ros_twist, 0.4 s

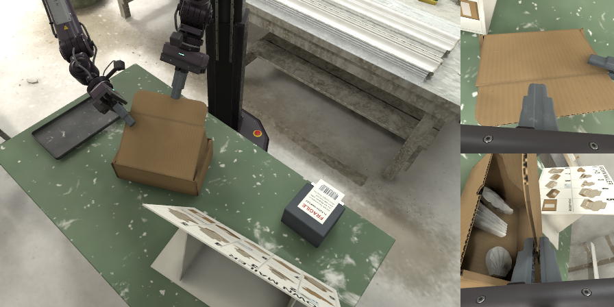R 551 -133 959, 49 81 -31, 53 0 85, 5. L 503 -9 1049, 54 -16 -83, -23 -97 4, 0. Base. Camera 1128 254 1690, -59 -10 -80, -21 98 3

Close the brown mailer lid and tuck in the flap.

right_twist: {linear: {x: 0.000, y: 0.000, z: 0.000}, angular: {x: 0.00, y: 0.00, z: 0.00}}
right_gripper: {position: 0.000}
left_twist: {linear: {x: -0.015, y: -0.201, z: -0.034}, angular: {x: 0.08, y: -0.03, z: -0.04}}
left_gripper: {position: 0.000}
cmd_vel: {linear: {x: 0.000, y: 0.000}, angular: {z: 0.000}}
